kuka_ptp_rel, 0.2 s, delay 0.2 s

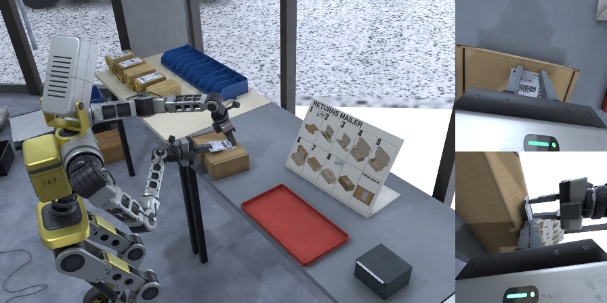R joints 24 -5 -54 92 -54 -64 -27, 538 52 896, 99 -1 -12, 12 0 99, 0. L joints 82 3 -71 44 61 -83 38, 641 51 896, 29 -1 -96, -2 -100 0, 34. Torso joints 347. Base. Camera 38 -1446 1948, 30 77 -57, 91 -41 -7

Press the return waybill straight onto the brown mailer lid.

R: PTP_REL {A1 -0.13, A2 0.03, A3 -0.08, A4 0.03, A5 -0.15, A6 0.01, A7 0.11}
R: GRIP(15.0)
L: PTP_REL {A1 0.00, A2 -0.02, A3 0.00, A4 -0.06, A5 0.00, A6 0.01, A7 -0.03}
